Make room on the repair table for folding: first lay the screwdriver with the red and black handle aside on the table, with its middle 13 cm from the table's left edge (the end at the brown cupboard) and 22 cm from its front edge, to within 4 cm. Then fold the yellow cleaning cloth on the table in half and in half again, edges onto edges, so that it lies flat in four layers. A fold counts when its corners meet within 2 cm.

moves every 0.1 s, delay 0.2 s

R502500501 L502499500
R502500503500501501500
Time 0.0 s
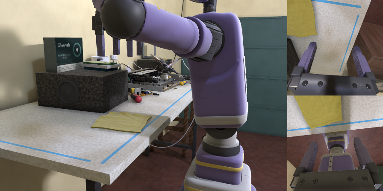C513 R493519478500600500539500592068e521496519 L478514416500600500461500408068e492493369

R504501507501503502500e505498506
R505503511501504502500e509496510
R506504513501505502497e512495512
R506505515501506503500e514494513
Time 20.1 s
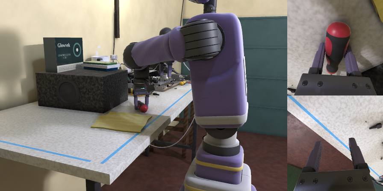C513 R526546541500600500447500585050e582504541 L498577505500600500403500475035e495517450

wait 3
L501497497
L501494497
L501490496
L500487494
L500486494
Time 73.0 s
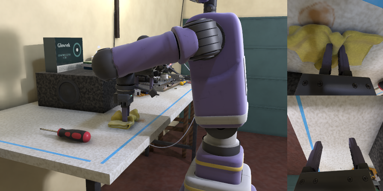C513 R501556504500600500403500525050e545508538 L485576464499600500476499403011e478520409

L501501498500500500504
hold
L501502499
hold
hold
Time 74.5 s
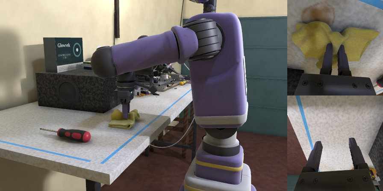C513 R501555504500600500403500525050e545508539 L485572464500600500476500403009e478518409

L501488501
L501487501501500500500
L502486501
L502487501502500499500
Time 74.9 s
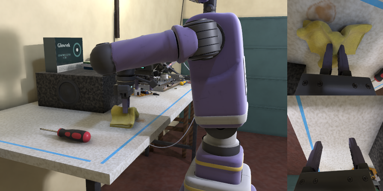C513 R501556504500600500403500525050e545508539 L485567464500600500477500403009e477515409

L501488501503500499500
L501488501503500499500
L501489501503500499500
L501490501503500499500
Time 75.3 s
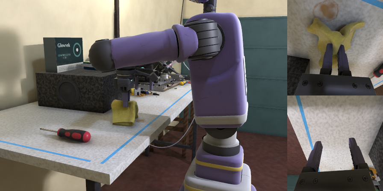C513 R501555504500600500403500525050e545508539 L485561465501600504477504403009e477513408

L501491501503500500500
L501493501503500500500
L501494501
L501495500502500499500
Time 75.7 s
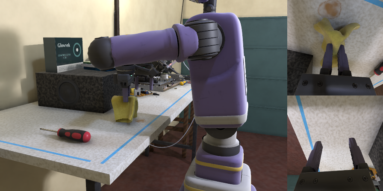C513 R501555504500600500403500525050e545508539 L486558466502600508477508403009e477512407

L501496500
hold
hold
L501499499
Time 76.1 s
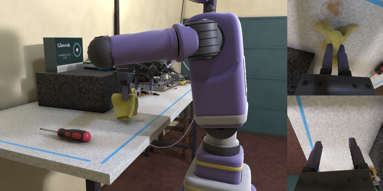C513 R501555504500600500403500525050e545508539 L486556466503600509477510403009e477512407

hold
L501499499501500500500
hold
hold
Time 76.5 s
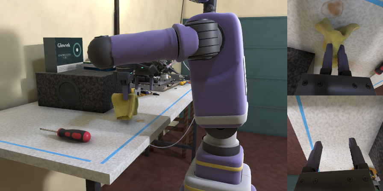C513 R501556504500600500403500525050e545508539 L486556466503599510477510403009e477512406

hold
L501500499501500500500
L501500500502500500500
L501499500502500500500
L500499499502500500500
L500499499502500499500
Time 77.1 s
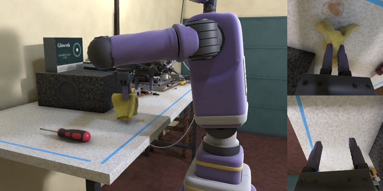C513 R501556504500600500403500525050e545508539 L486556467503599512477512403009e477512406

L501499499502500499500
L501499500502500500500
L501500500502500500500
L501500499503500499500
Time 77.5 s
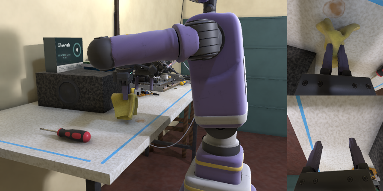C513 R501556504500600500403500525050e545508539 L485556467503599514477515404009e477512404

L501500499503500499500
L501500499503500500500
L501499500503500500500
L501499500503500499500
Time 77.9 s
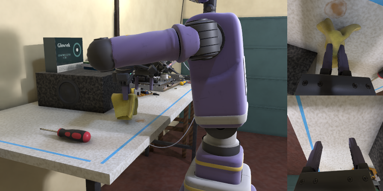C513 R501556504500600500403500525050e545508539 L485556467504598518477518404009e477513403

L500500500504500499500
L500500500504500499500
L501499499504500499500
L502499500504500499500
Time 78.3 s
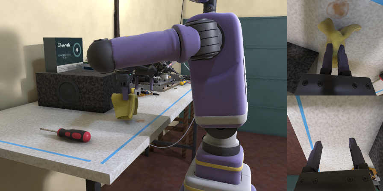C513 R501556504500600500403500525050e545508539 L485556467505597523478523405009e477514401

L501499500504500499500
L501499500505500499500
L501499500505501499500
L501500500505501499500
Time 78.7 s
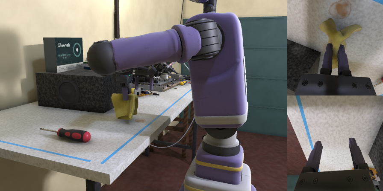C513 R501556504500600500403500525050e545508539 L485556467507596528478529407009e478515398

L501500500505500499500
L501499500505500499500
L501499500505500499500
L501500500506500499500
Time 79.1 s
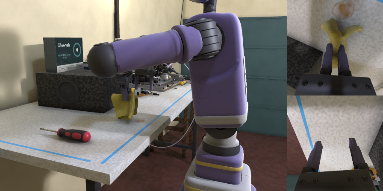C513 R501556504500600500403500525050e545508539 L485556468508593535478536409009e479516395

L502500499506500499500
L502499499505500499500
L501500499505500499500
L500501499506500498500
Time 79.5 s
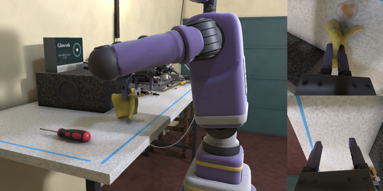C513 R501555504500600500403500525050e545508539 L486556468510590543478544413009e480518392

L500502497506500498500
L500504495506499499500
L500506494506500499500
L499506493505500499500
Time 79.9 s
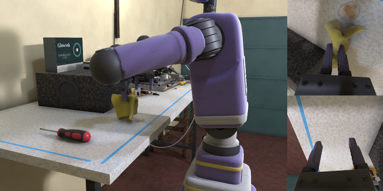C513 R501555504500600500403500525050e545508539 L485557467512586550480551417009e482519387

L499506492505500499500
L500506491505500499500
L499507491504500499500
L499507492504500499500
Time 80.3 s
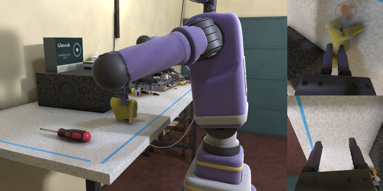C513 R501555504500600500403500525050e545508539 L485560464513581557480558421009e486521381

L499507491504500499500
L499506491504500499500
L500506491503500499500
L500506491502500499500
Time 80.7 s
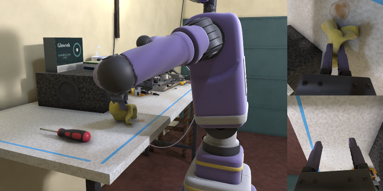C513 R501555504500600500403500525050e545508538 L484564460514578561481563425009e489522376

L500506492502500499500
L499506493502500500500
L499504494502500500500
L500504494
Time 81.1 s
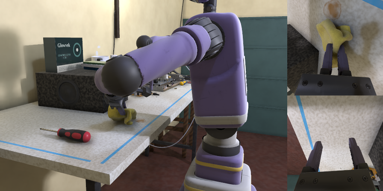C513 R501555504500600500403500525050e545508538 L483567457515575564482566427009e491522373

L499504494501500500500
L499504494502500500500
L500504495
L500503496
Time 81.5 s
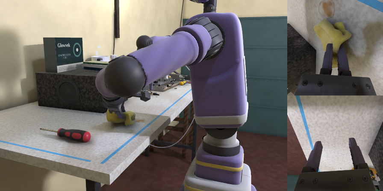C513 R501555504500600500403500525050e545508538 L482569454515574566482568428009e493522371

L500503496501500499500
L501503496
L501502496
L500502497
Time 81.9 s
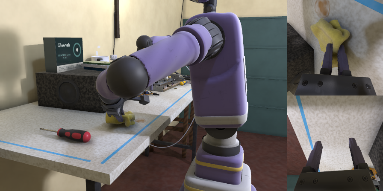C513 R501555504500600500403500525050e545508538 L482570452516572567483569430009e494522369

L500502498
L501502498501500500500
L501502497
L501502497
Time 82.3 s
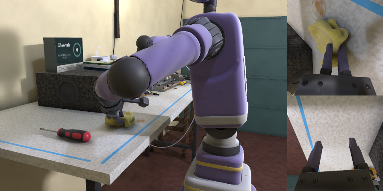C513 R501555504500600500403500525050e545508538 L482572451516572567483569430009e495522369

hold
hold
hold
hold
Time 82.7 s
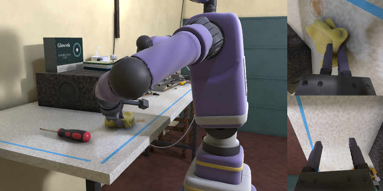C513 R501555504500600500403500525050e545508538 L481572450516572568483570430009e495522368

hold
L501499501
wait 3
L501498499
L501497498501500500500
L501496497
L500496496502500500500
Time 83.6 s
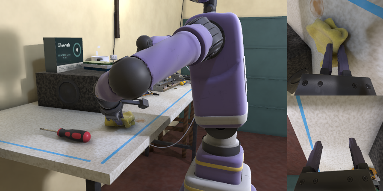C513 R501555504500600500403500525050e545508538 L481572450516571568483570431009e495522368

L500495496
L500495495502500500500
L499495493502500499500
L499496492502499499500
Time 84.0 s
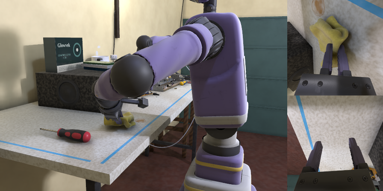C513 R501555504500600500403500525050e545508538 L481570448516570570483572432009e496520366

L499498492
L499500493501500500500
L499502494
L500503493501500500500
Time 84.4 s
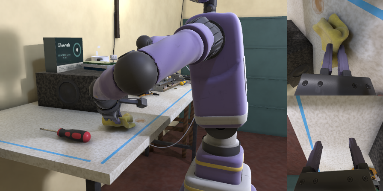C513 R501555504500600500403500525050e545508538 L480569445516568571484573434009e498519364

L500503494501500500500
L500502496
L500501497
L500501498
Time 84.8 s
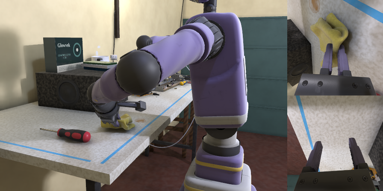C513 R501555504500600500403500525050e545508538 L479571442516567572484574434009e499519363

hold
hold
hold
L501499500501500500514
L501499500501500500508
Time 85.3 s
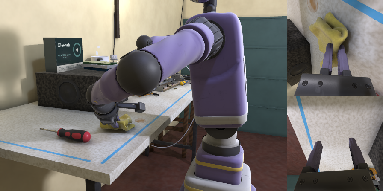C513 R501555504500600500403500525050e545508538 L479571441517567572484574434009e499519363

L501499500500500500500
hold
L502499500500500500497
L502500500500500500491
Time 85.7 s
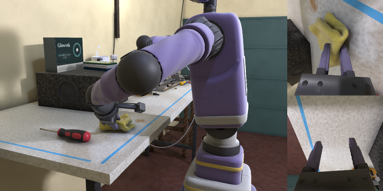C513 R501555504500600500403500525050e545508538 L479571441517567572484574435017e499519363

L501500500500500500511
hold
hold
hold
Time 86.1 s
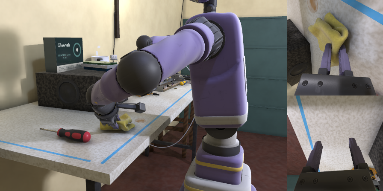C513 R501555504500600500403500525050e545508538 L479572441517567572484574435026e499519363

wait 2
L501497498
L500495495499500501504
L499493492497500501500
L500492490497500501500
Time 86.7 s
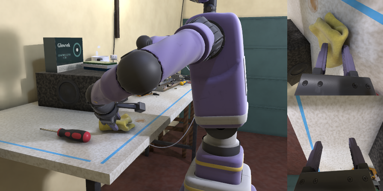C513 R501555504500600500403500525050e545508538 L479571440516568572484574434026e500518362

L501492491497500501500
L500492494496500501500
L500492497495500501500
L501492499494500501500
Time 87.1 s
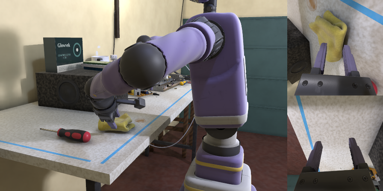C513 R501555504500600500403500525050e545508538 L478567437515572568483570430030e501515361

L502492499493501502500
L502492500491500502500
L501493500490500503500
L501493500489500503500
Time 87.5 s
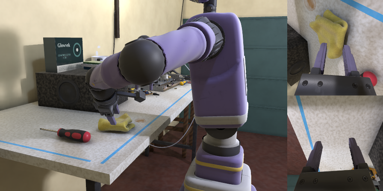C513 R501555504500600500403500525050e545508538 L479564436514579560481561423030e500513361

L501493501488500503500e488499510
L501493501487500503500
L501492501487500503500
L502492502488500503500
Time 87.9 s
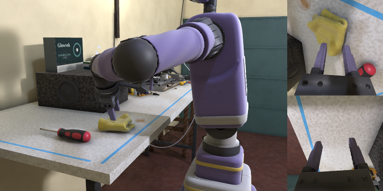C513 R501555504500600500403500525050e545508538 L478561436510589544479545413030e496513364

L502493503488500503500
L502493504488500503500
L502494505489500503500
L503494506490500503500
